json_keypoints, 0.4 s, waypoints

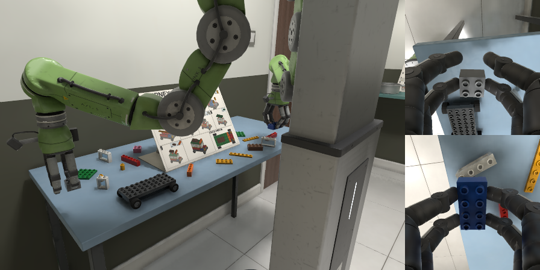R 274 -425 99, -1 -1 -100, 100 -10 0, 26, tips 18 -21 146, 18 21 146, -18 21 146, -18 -21 146. L 344 439 100, 1 0 -100, 99 -12 1, 22, tips 18 19 146, 18 -19 146, -18 -21 147, -18 21 147. Base. Camera -306 587 413, 69 -66 -31, -69 -72 0
{"right": {"points": [274.4, -424.3, 219.1, 251.0, -422.9, 99.2, 296.4, -427.4, 98.9], "thumb": [18.4, -20.7, 145.9], "index": [18.4, 21.0, 145.8], "middle": [-18.4, 20.8, 145.7], "ring": [-18.4, -20.9, 145.9]}, "left": {"points": [343.8, 439.0, 220.3, 365.6, 436.3, 100.5, 323.4, 441.2, 100.2], "thumb": [18.4, 19.3, 146.3], "index": [18.4, -19.1, 146.3], "middle": [-18.4, -21.2, 146.9], "ring": [-18.4, 21.1, 146.8]}, "base": [0.0, 0.0, 0.000]}

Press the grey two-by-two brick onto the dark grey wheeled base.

{"right": {"points": [279.9, -421.3, 219.1, 263.9, -420.7, 99.1, 294.7, -423.7, 99.0], "thumb": [18.4, -3.8, 139.0], "index": [18.4, -3.1, 135.8], "middle": [-18.4, -3.3, 135.7], "ring": [-18.4, 3.0, 135.9]}, "left": {"points": [337.9, 444.6, 224.3, 359.9, 441.8, 104.5, 317.6, 446.8, 104.2], "thumb": [18.4, 19.4, 146.3], "index": [18.4, -19.4, 146.3], "middle": [-18.4, -0.7, 140.0], "ring": [-18.4, 0.4, 139.5]}, "base": [-0.1, 0.2, 0.000]}
